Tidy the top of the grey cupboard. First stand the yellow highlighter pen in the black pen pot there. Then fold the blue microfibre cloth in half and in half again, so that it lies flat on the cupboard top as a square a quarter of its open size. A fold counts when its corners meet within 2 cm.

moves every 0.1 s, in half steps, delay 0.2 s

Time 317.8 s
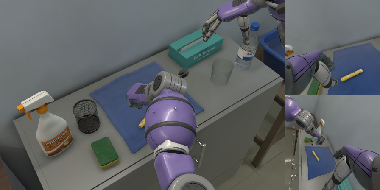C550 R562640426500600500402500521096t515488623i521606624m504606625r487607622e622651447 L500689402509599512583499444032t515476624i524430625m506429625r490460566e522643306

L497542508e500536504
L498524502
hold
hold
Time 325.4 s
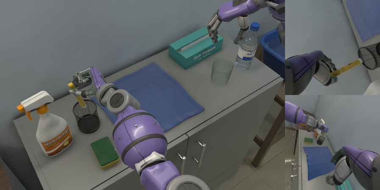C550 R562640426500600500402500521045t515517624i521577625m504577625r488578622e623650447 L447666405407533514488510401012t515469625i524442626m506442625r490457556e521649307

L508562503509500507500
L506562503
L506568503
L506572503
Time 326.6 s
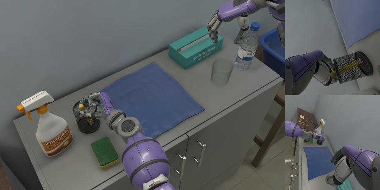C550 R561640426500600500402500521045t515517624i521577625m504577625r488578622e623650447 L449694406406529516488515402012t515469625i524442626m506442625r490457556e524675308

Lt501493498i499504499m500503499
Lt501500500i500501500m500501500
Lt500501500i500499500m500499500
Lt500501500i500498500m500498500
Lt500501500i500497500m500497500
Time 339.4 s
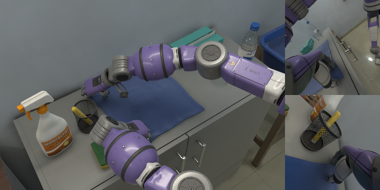C550 R455718437496595531401500488036t514521625i520574625m504571625r488572622e553656420 L494718383494599508423501437033t515477625i524428626m506429625r490460566e526663316

R504506500t501506500m500495500r500495500 Lt500494500i500506500m500505500
R506506501t500506499i500495500m500495500r500495500e504492504 L500506500t500494500i500506500m500505500
Rt500506499i500495500m500495500r500495500 L500506500t500494500i500506500m500505500
R506506503t500506500i500495500m500495500r500495500 L500506502t500494500i500506500m500505500
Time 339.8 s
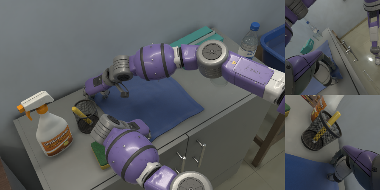C550 R456718436496595531401500488026t515526625i521571625m504565625r488565622e553655421 L494718384494599508423501437021t515470625i524434626m506435625r490460566e526663316

Ri500494500m500495500r500495500 L500506502t500494500i500506500m500505500
R506506503t500504500i500494500m500495500r500494500 Lt500494500i500506500m500505500
Rt500506500i500494500m500495500r500494500 L500506500t500494500i500507500m500506500
R504508502i500493500m500495500r500494500 L500506500t500493499i500507499m500506499
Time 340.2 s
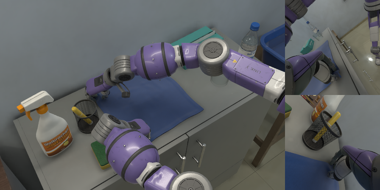C550 R457718437496595531401499488016t515532625i521567626m504559625r488559622e554654422 L495718385494599508423501437008t515463625i524441626m506441626r490460566e526663316

R506508503t500506500i500492500m500495500r500494500 L500506500t500492499i500508499m500506499
Rt500507499i500492499m500495500r500494500 L500506500t500496499i500502499m500507499
Rt500507500i500490499m500494500r500494500 L500506500m500507499
Rt500508499i500490498m500494499 Lm500508499
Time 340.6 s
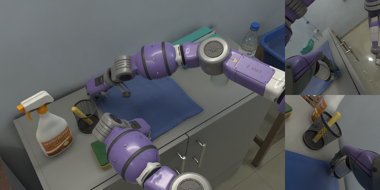C550 R457718437496595531401499488006t515537625i521562627m504553626r488552622e555654422 L495718385494599508423501437002t515462626i524446626m506444626r490460566e526663316

Rt500504499i500491499 Lt501493498i499503499m500503498
Rt500503498i500491498 Lt502478492i498510497m499509494r500500499
Ri500491498m500497498 Lt505463482i496517493m498516489r500500497
Rt501513496m500496497 Lt507454473i494522489m497522486
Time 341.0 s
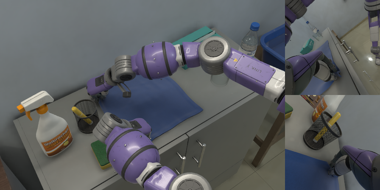C550 R457718437496595531401499488001t515537626i521556627m504551627r488547622e555654422 L496718385494599508423500437002t514463626i524446626m507447627r490460566e526663316

R504508502t503529489i499485494m501492496 Lt507455474r500500497
Rt505543479i498477488m502488493 Li493520490r500500497
Rt506546474i497474486m502486492
R500502502 L498500498r500500497
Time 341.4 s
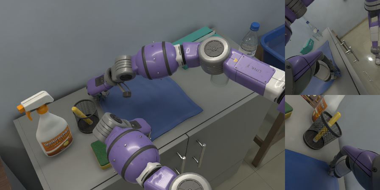C550 R458718437496595531401500488000t515537625i522553626m504550626r488547622e555654423 L496718385494599508423500437000t514461625i525448625m507447626r490459562e526663316

R498488502500500500500t506543475m502491495 L498486498r500500497
R496468500500498502500 L496468498500500502500
R496448498502496502500t506539477i496473486 L494452495r500499498
R495434493502492502500t504532484i497477490m500497499 L495440493502502502500r500499498
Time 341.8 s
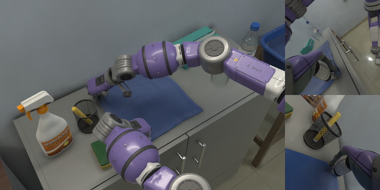C550 R457717437496595531401500488000t515543624i522555627m505541621r488547622e556652423 L495716385494599508423500437000t514461625i525448625m507447626r490459559e525661314

R493426493502490504500t503524489i497482492m500499500 L493432491502502502500
R491422493502490504500t502520492i497484494m500501501e506464501 L491424491502502502500r500499499
R489416491502488504500 L489420491502502504500
R485416488503486506500 L487422487504502504500r499499499e495452489
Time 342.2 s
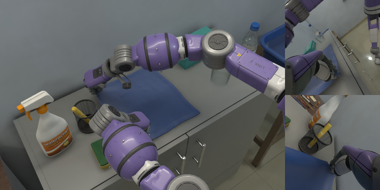C550 R456703436492595531402497483000t515542624i521556627m505541622r488547622e557646424 L494703383492599509422499437000t514461625i525448625m507447626r490458557e523655311

R483426486503482508500 L483428484504502504500
R481452484503480510500 L481452484503502506500
R481494486501482508500t503522491i500482493m500499500 L483496486503504506500
R483530490501484508500t503523490i500481493 L483532486504504504500
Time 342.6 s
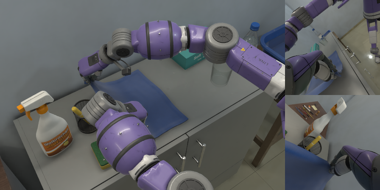C550 R453686433483593532404493471000t514542625i520556627m505542622r488547622e557642423 L491688381488599511421498438000t514461625i525448625m507447626r489457556e522646309

R483540490501486508500t502521491i499482493 L485540486504502504500
R489530491501488506500 L487528491
L495514493
L500504498
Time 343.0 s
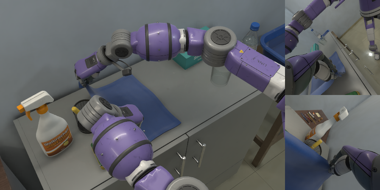C550 R449691431475592530409488461000t515542625i521556627m505541623r488547622e556647423 L487692378485598514420496440000t514461625i525448625m507447626r489457556e520650305

R500502502
hold
hold
hold
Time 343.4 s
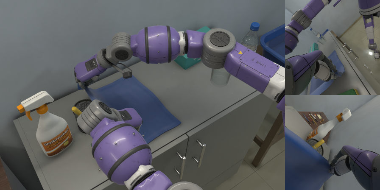C550 R449692430474592530410487459000t515542625i520556627m505541623r488547622e556648423 L487693378484598514420496440000t514461625i525448625m507447626r489457556e520650305

hold
R511500509500498502500 L515500512
R526500521500496502500 L530500523500500502500
R541500532500496502500t503523490i500481492 L547500535
R548502539500494502500e550496541 L556500544502502502500
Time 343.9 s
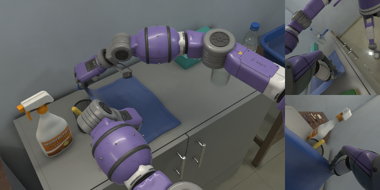C550 R450692431473591530410487458000t515542625i520557627m505541623r488547622e558648426 L488693379484598514420496440000t514461625i525448625m507447626r489457556e520650305

R555508550499484506500t503527487i498479491m500498498 L562504548504502504500e502494500
R562518562499476510500t502530485i494477491m500497498 L565510553505502507500
R568532563499472514500t501526488i494480492m500498499 L565524553505502509500
R573542559499472514500t502529485i494477490m500498499 L567540553507502509500
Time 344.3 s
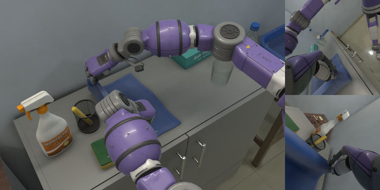C550 R460693440468591528414484451000t517543624i526556627m505541622r488547622e570650435 L500694388482597515420494440000t514461625i525448625m507447626r489457556e520649305

R569554553499474512500t505533482i497474488m501497498 L564554546507502509500
R562560546499476510500t506536479i500471486m501495497 L558560540505504507500
R553562537499480510500t506539476i496469485m501495496 L549560533505504507500e506524517
R541554530497486508500 L538554526e507520515
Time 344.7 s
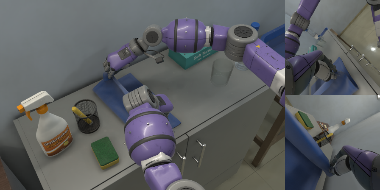C550 R473701451455587520426476437000t515544624i522557627m504540622r488547622e583661442 L513702399476595520420492441000t514461625i525448625m507447626r489457556e521654308

R530548521497490506500m501494496 L526546519504502502500
R521540514500492502500t504532482i496473488m500496498 L519538512502502502500
R511524507500496502500t502525488i497477491m500499500 L509524507
R504510502t501518492i497481493m500501501 L504508502
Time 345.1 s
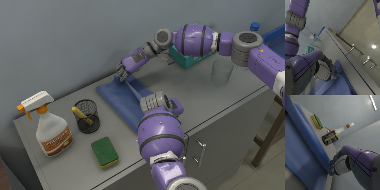C550 R481712456449585514434472430000t516545624i523557627m505540621r488547622e587667443 L520713404474594522419491442000t514461625i525448625m507447626r489457556e523658310

R500500500500500500500
hold
Rt502519492 L500500500
L500498500
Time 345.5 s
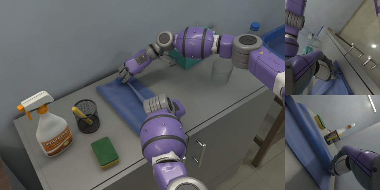C550 R482714457448584513435471429000t515544624i522557628m505541622r488547622e587668443 L520715405473594522419490443000t514461625i525448625m507447626r489457556e523659311

R494486495500502498500 L494486495
R487470491500504498500 L487472489500500498500
R477454484500508496500 L477460484498498498500
R470450477501512494500e486464501 L472452477496498496500
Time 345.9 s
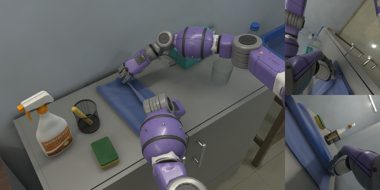C550 R481712456449585514434472430000t516544624i523557628m505541622r488547622e587666443 L520713404473594522419490443000t514461625i525448625m507447626r489457556e522658310

R461442470503516492500e480456496 L463446472496498496500
R453440465503518490500e467454491 L455444463497498494500
R444440458501520490500e456452482 L448444459497496494500
R438450456501522490500 L444454456495496491500
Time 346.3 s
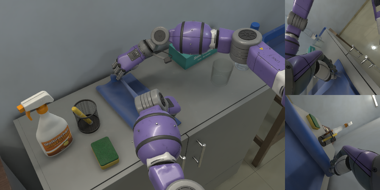C550 R475701451455587519427476436000t516544624i523557628m505541622r488547622e582658442 L513703399476595520419492442000t514461625i525448625m507447626r489457556e520653306

R432456453501524490500 L438460456493496491500
R434474453501524488500 L438478454493496491500
R438488460501524488500 L446490459495496493500
R443498464501520490500 L451500463495498493500
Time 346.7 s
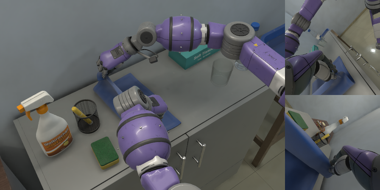C550 R462692442465590526416483448000t516544624i523557627m505541622r488547622e569650435 L502694390481597516420495440000t514461625i525448625m507447626r489457556e520650304

R457508472501516494500t502521491i497480493 L463508472496498496500
R470508481500512496500t502519492i497481493 L474510483496498498500
R494500497500502500500t502522491 L496502498
R521492514500492504500i497481493 L521494514500502502500
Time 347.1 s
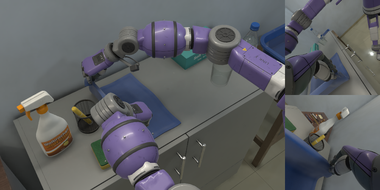C550 R452692435475592530409488460000t516544624i523556627m505541622r488547622e558648426 L493694383485598514421496438000t514461625i525448625m507447626r489457556e520651305

R545492533501486508500t503526488i497478491m500499499 L541492528503502506500
R556498540501482510500t503530485i496476490m500497498e563510552 L551498535505502509500
R566510543501478512500t503533482i495473488m500496497e573518553 L558508540505504509500e497498494
R572522547499474512500t506536479i499470486m501495497 L566520543505504507500e500502502
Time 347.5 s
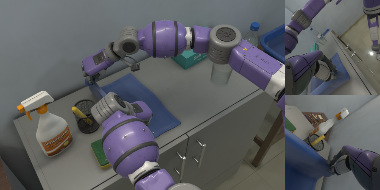C550 R457691439470591529412486455000t515544624i521557627m505541622r488547622e566649433 L497693386483597514421495439000t514461625i525448625m507447626r489457556e520651304

R574536549499474512500t506539476i498468485m501494496 L568534545505504507500e503510506
R570550547499476512500 L564546542505504507500
R564558544499478512500 L558556540505504507500
R557560538497480510500 L551556535505504507500
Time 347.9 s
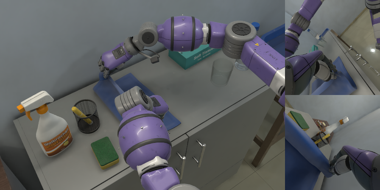C550 R470696448459588523422479441000t515545624i522557627m505540622r488547622e582656442 L509698394478596518420493441000t514461625i525448625m507447626r489457556e520652305

R547558533497484508500 L545556529503504506500
R538552526499486506500 L536548524504502504500
R528544519500490504500t505536479i497470486m501496498 L526542517504502502500
R519538512500494504500t504529485i497475489m500499499 L519534512502502502500e503512508
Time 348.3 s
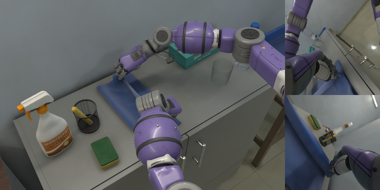C550 R480708455450585516432473432000t515545624i522557627m505540621r488547622e589664444 L518709401474594521419490442000t514461625i525448625m507447626r489457556e521658308

R510524505t502522490i498479492m500501500 L510520505e502502504
R504508502500498500500t502519492i498481493m500502501 L504506502
hold
hold
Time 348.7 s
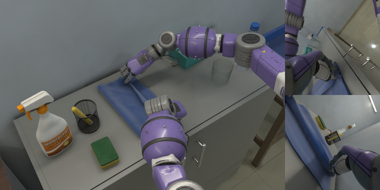C550 R484714457448584514435471429000t516545624i527556627m504540622r488547622e590667444 L521714404473594522419490443000t514461625i525448625m507447626r489457556e522659309

hold
hold
R500500500498500500500t502514494i495485494m500502501r500502500 Lt506460478i494517491m498518488r500500501
Rt501500498i496496497m499513502r499511501 Lt503481491i497503497m499505495r501501504
Rt501483501i498508499m498523503r499520500 Lt501506498i499486500m500489498r501503507
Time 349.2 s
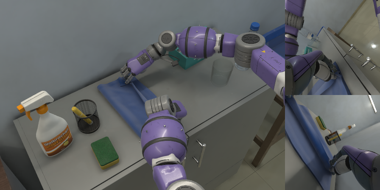C550 R484714457448584513435472429000t515546624i525557627m504542622r488547622e590667444 L521715404473594522419490443000t514461625i525448625m507447626r489457556e522659309

Rt501478501i498512498m499526503r500520500 Lt501516499i499484500m500484499r500501506
Rt500474502i498511498m499521504 Lt501519500i499483500m500484500r500501506
Rt500487500i499508499m501509501r501507499 Lt500514501i500491500m500490501r500500504
Rt500496500i499502500m501503500 Lt500505500i500497500m500498500
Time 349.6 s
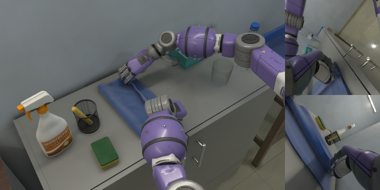C550 R484714457448585513435471429019t515531624i522566626m503564625r487566622e590667444 L521715404473594522419490443019t515468624i524435625m506435624r490459562e522659309

Lt500500501m500501500
Ri500499500 Lt500499500r500500501
Li500501500
hold
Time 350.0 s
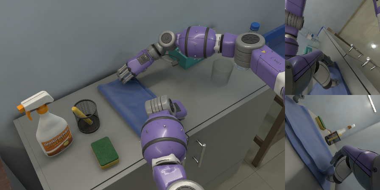C550 R484714457448585513435471429032t515523624i521570625m504570625r488571621e590667444 L521715404473594522419490443033t515477624i524429625m506430625r490460566e522659309

hold
R502500502 L502500502
R507498509 L509500507
R513498515 L517498510
R518498518 L521498514
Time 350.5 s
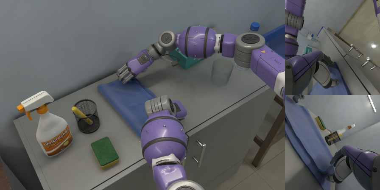C550 R484714457448585513435471429031t515523624i521570625m504570625r488571621e590667444 L522714404473594522419490443031t515476624i524430625m506430625r490460566e522659310

R520496520 L523498516
R522494524 L526498519
R522490526 L528492519e509504515
R522480524 L528480519e509504513
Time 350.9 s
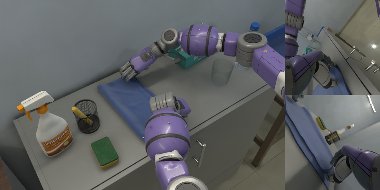C550 R488713461448585513435471429031t515523624i521570625m504570625r488571621e592667444 L526714407473594522419490443031t515476624i524430625m506430625r490460566e524659313

R516468518 L521470512e505494509
R511456511 L513458507e503478506
R506456505 L506454505
R504452504 L504452504
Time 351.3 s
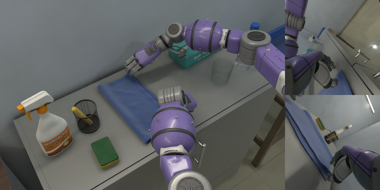C550 R492708465448585513435471429031t515523624i521570625m504570625r488571621e595664445 L531710410473594522419490443031t515476624i524430625m506430625r490460566e525658315

R504464504 L494458495500496498500e497468494
R502480502 L478462478498492496500e488468479
L460466458499488494500e478476460
L447466445497486492500
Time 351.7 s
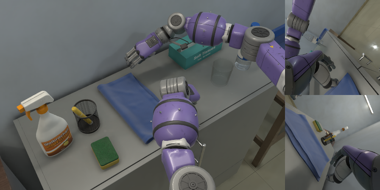C550 R493700466448585513435471429031t515523624i521570625m504570625r488571621e596662446 L531700410473594522419491442031t515476624i524430625m506430625r490460566e524651314

L440466438497482490500
L436470431495480487500
L433474429495480487500
L429476427495480487500
